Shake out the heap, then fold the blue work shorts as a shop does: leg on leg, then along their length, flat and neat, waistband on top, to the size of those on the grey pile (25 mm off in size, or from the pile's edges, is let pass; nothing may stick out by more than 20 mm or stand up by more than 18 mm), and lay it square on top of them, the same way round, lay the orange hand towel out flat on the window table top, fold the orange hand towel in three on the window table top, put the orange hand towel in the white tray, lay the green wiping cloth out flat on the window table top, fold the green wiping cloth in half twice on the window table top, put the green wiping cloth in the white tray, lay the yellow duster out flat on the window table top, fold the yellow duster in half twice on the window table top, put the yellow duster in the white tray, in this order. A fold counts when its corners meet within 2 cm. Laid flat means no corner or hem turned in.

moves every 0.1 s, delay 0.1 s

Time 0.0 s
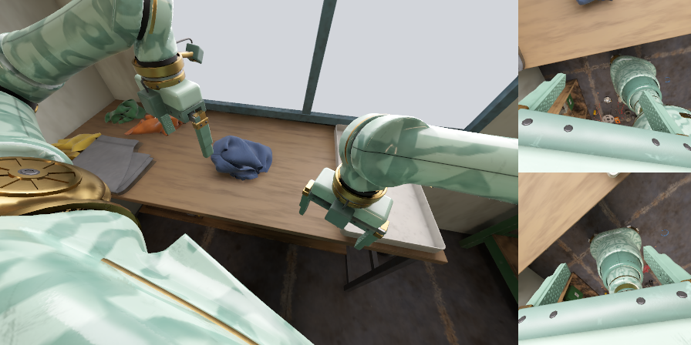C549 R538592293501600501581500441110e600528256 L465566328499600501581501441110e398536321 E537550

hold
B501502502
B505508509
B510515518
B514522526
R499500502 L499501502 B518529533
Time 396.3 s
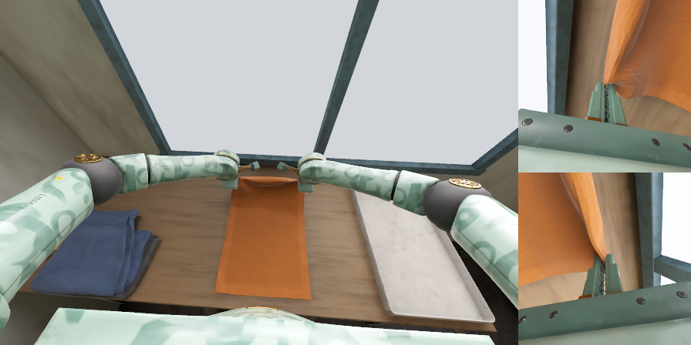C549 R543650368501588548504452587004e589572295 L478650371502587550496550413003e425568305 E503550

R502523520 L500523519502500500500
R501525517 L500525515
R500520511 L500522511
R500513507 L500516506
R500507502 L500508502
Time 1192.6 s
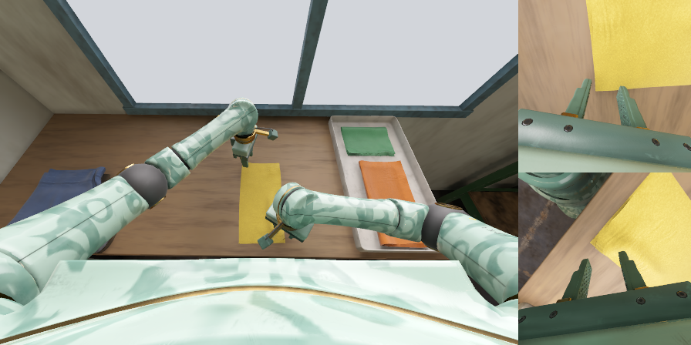C559 R522646286500600499416500555042e593594275 L492645347502600501475501403039e444586293 E500560

R500503493500501500500 L499502500500485500503
R500503494500501500500 L499502499500488500500
R500503496500501500500 L499501499500492500500
R500502498 L499500499500496500500
hold
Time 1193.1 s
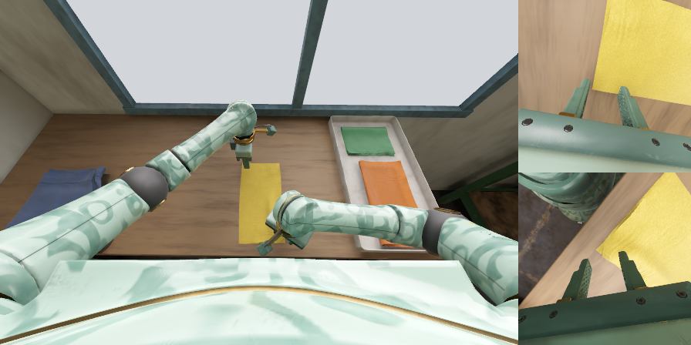C559 R522648282500600499418501557042e593595274 L491646347502600501499501400042e444587292 E500560

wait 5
L500499500
hold
hold
hold
R500501499
R501503499
R501506498499500499500
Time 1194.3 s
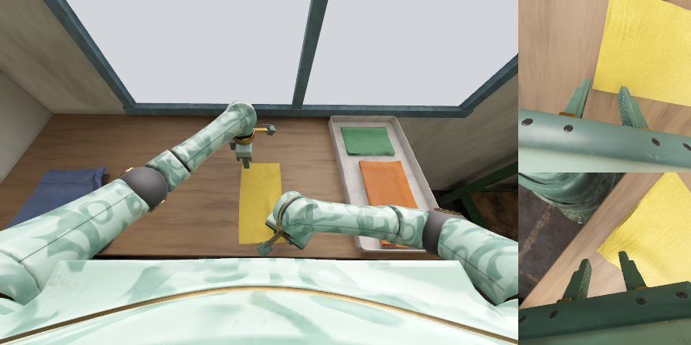C559 R522648282500600499418500557042e593595273 L491646347502600501500501400042e444587292 E500560

R501507497
R501508497499500499500
R502508497
R503506497499500499500
R504505496
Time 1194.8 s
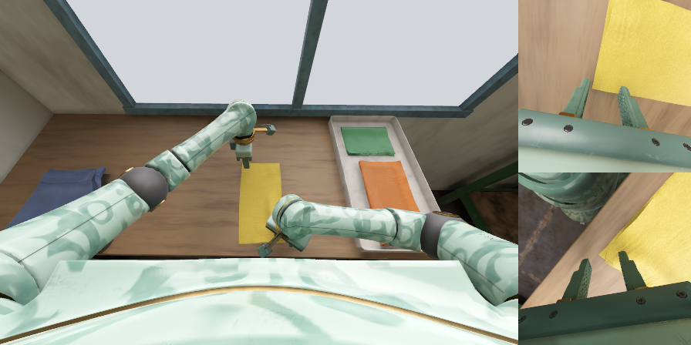C559 R523652281501600497418502557042e593596272 L491646347502600501500501400042e444587292 E500560

R505504495
R506503494
R505502496
R503501498
hold
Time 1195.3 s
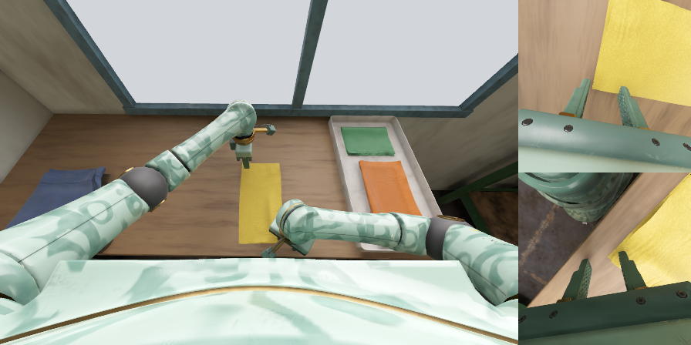C559 R525654279502600497418503557042e595596270 L491646347502600501500501400042e444587292 E500560

R501500499
R500500499
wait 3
R500500500
R500502500
R500503500
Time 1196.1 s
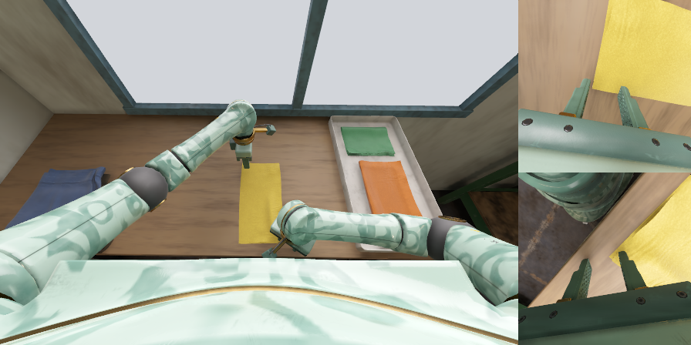C559 R526655279502600496418503557042e595596270 L491646347502600501500501400042e444587292 E500560

R500503499
hold
hold
hold
R501503499
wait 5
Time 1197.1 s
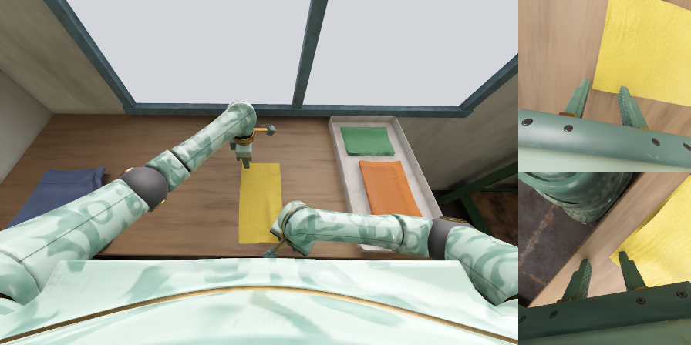C559 R526655279501600497418503557041e596596270 L491646347502600501500501400042e444587292 E500560

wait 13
R500498500
R499496500
R499492501500501499500
R500487502
R499486511500505500500
R498489521500510500500
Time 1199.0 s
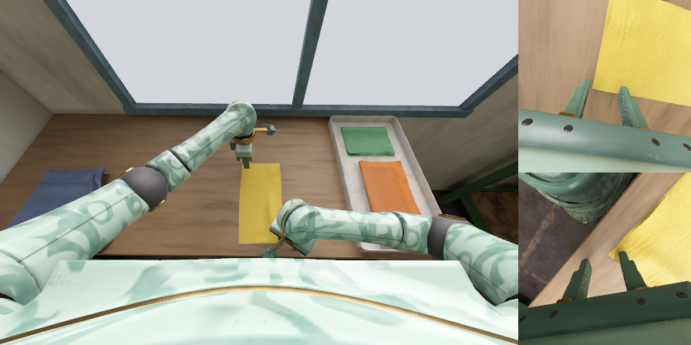C559 R525652279502600497418503557042e595596271 L491646347502600501500501400042e444587292 E500560

R497491529500513500500
R496492535500515501500
R496493537500516501500
R497493538501517500500
R497494538501517500500
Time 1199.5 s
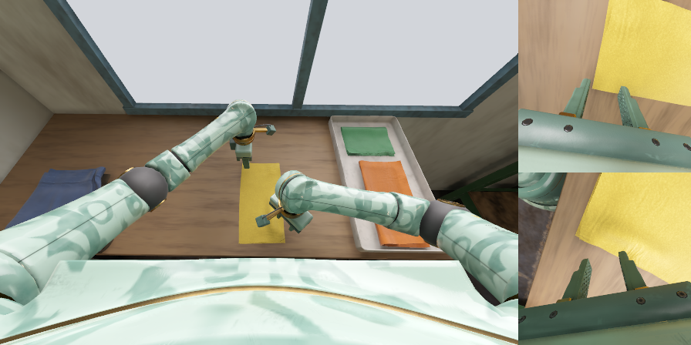C559 R524647295500600496434503575042e593592278 L491646347502600501500501400042e444587292 E500560

R496495538501517501500
R495494537501516501500e488497511
R494493537501516501500
R494497537501516501500
R495501539501515500500
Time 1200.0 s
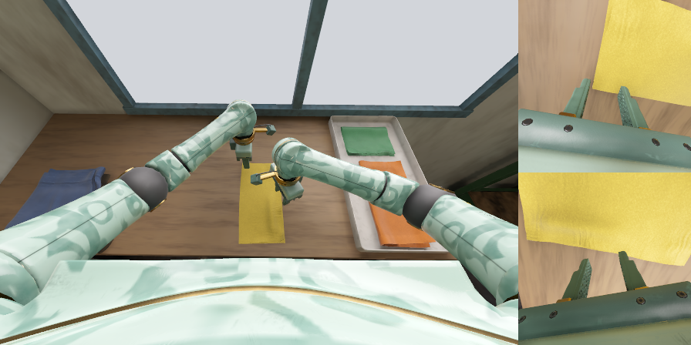C559 R521644315499600497461502592042e586589285 L491646347502600501500501400042e444587292 E500560

R496505540501514500500
R496507542501514500500
R495508543501514501500
R494508542501513501500
R495506535501511500500
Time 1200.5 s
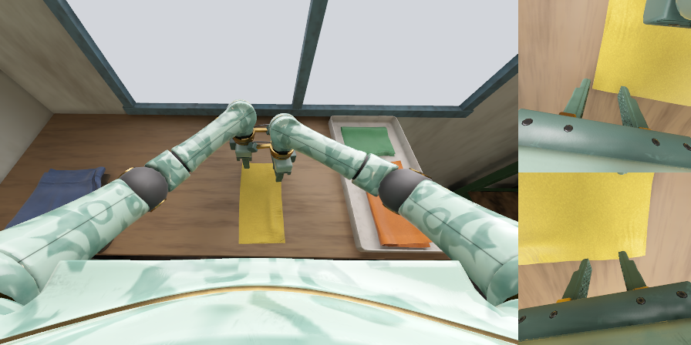C559 R519647337498600498487502599042e574586292 L491645347502600501500501400042e444587292 E500560

R497503525501508500500
R499500513
hold
hold
hold
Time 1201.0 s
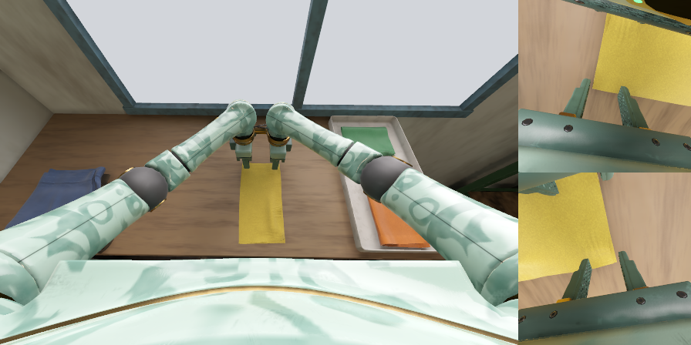C559 R517648348497600498499502600042e566583296 L491646347502600501500501400042e444587292 E500560

R501502499 L499503500
R501504499 L499506500499500500500
R501506498499500500500 L499510500
R501507497 L499512500499500500500
R501508498499500500500 L500513500498500500500
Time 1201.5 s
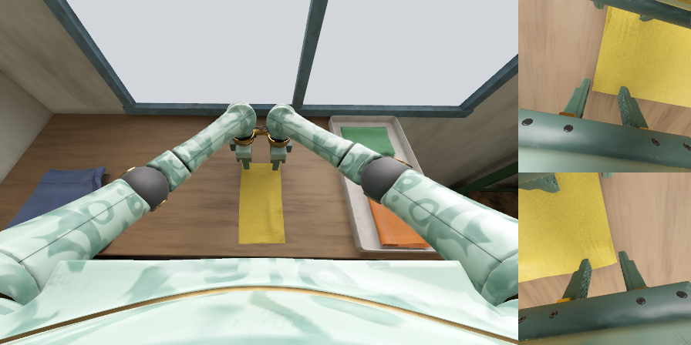C559 R518650348497600498499502600042e566583296 L491648348502600500500500400042e445587292 E500560

R501508499498500500500 L501511500498500501500
R500507499 L501508501
R500505499 L500506500499500500500
L500503500
hold
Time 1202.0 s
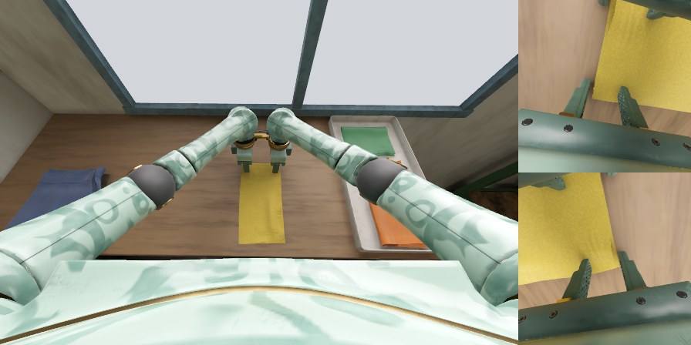C559 R518654347497600496499504600042e564584295 L491654348502600497500497400042e448586293 E500560

hold
hold
R500501499 L500500499
R500502499 L500502499
R500503500 L500503499
R500503500 L500503499
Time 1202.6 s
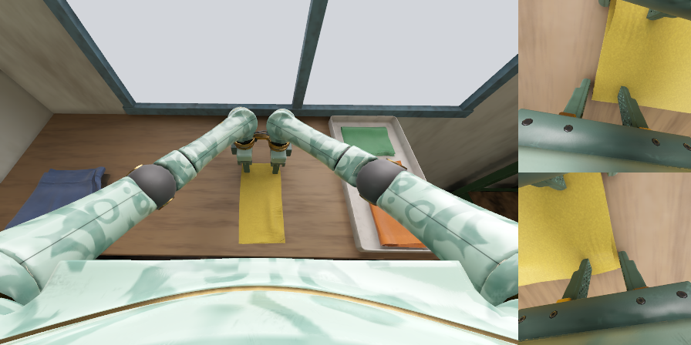C559 R518655347497600496499504600042e564584295 L491654348502600497500497400042e448586293 E500560

R500503499 L500503500
R500503499 L501503500
L501503500
R500504499 L500504500
hold
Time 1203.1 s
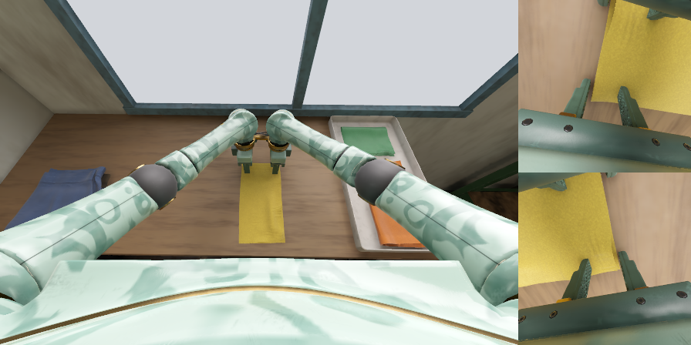C559 R518655348497600496499504600042e563584296 L491656348502600497500497400042e449586293 E500560

R500503499 L500503499
hold
hold
hold
hold
R500503499499500500494 L500502499499500500496
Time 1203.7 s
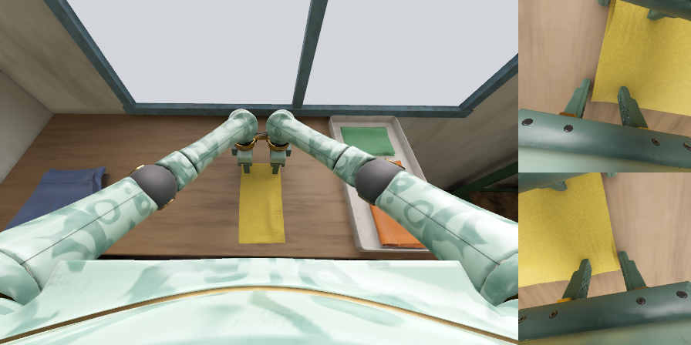C559 R518655347497600496499504600042e563584296 L491656348501600498500498400042e449586293 E500560

R500503498 L500502498499500499500
R500503496499500501495 L500503497498500499495
L500503496
R501503496499501500495 L500503495498500500493
R501503495 L500503494
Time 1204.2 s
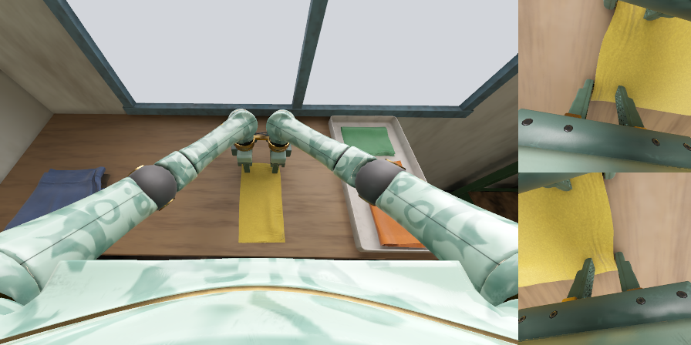C559 R518655347497600495499505600028e563584295 L491656348502600497500497400028e449586292 E500560

R501503495499500500495 L500503494498500500494
R501503495 L500503494
R501503496 L500503495
hold
R500500500500500500500 L500500500500500500500
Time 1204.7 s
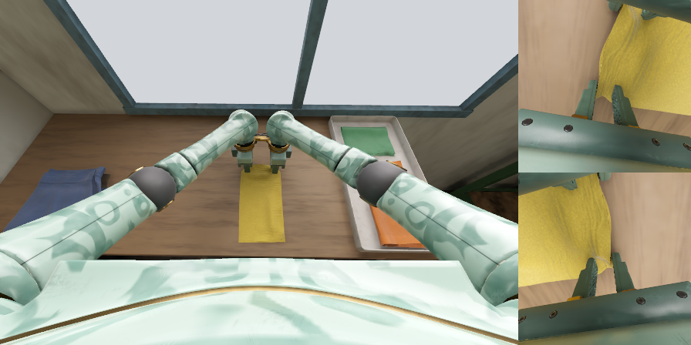C559 R518655345497600495499505600023e564585295 L491656346502600497500497400024e448587292 E500560

hold
R500500500500500500504 L500500500500500500504
R500500500
R500500500500500500497
hold
L500500500500500500490
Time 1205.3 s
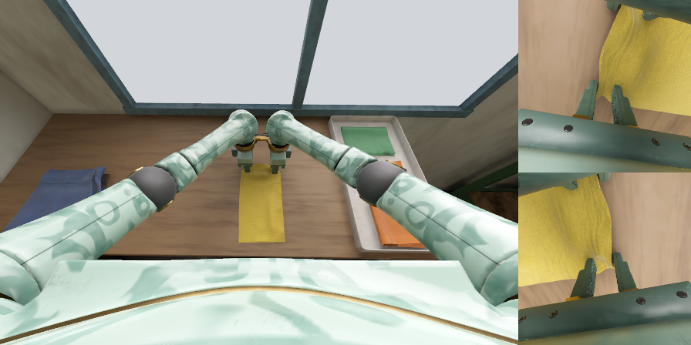C559 R518655345497600495499505600024e564584295 L491656347502600497500497400023e448587292 E500560

R500501500 L500501500500500500494
R500502500 L500502499500500500503
R500503500 L500503499
R500503500500500500505
hold
